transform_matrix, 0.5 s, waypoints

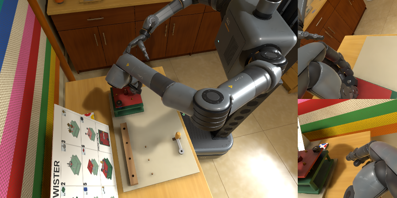R 527 -115 115, -9 80 -60, 100 9 -3, 96, tips 17 -13 122, 29 106 123, 6 107 125, -18 107 121. L 531 91 116, 1 0 -100, 47 88 0, 17, tips 19 -30 123, 25 -66 124, 6 -62 124, -14 -43 56. Base. Camera 508 615 827, -4 -55 -84, -100 4 2
right matrix: -0.031 0.995 -0.090 0.527 0.599 0.091 0.796 -0.115 0.800 -0.030 -0.599 0.115; gripper: 0.096; thumb: 0.017 -0.013 0.122; index: 0.029 0.106 0.123; middle: 0.006 0.107 0.125; ring: -0.018 0.107 0.121
left matrix: -0.884 0.468 0.006 0.531 0.468 0.884 0.000 0.091 -0.005 0.003 -1.000 0.116; gripper: 0.017; thumb: 0.019 -0.030 0.123; index: 0.025 -0.066 0.124; middle: 0.006 -0.062 0.124; ring: -0.014 -0.043 0.056
base: 0.000 0.000 0.000

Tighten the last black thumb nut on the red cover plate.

right matrix: -0.031 0.995 -0.090 0.526 0.598 0.091 0.796 -0.115 0.801 -0.029 -0.598 0.116
left matrix: -0.836 0.548 0.002 0.529 0.548 0.836 0.002 0.091 -0.001 0.003 -1.000 0.116; gripper: 0.003; thumb: 0.016 -0.060 0.111; index: 0.024 -0.051 0.119; middle: 0.006 -0.051 0.118; ring: -0.013 -0.043 0.057
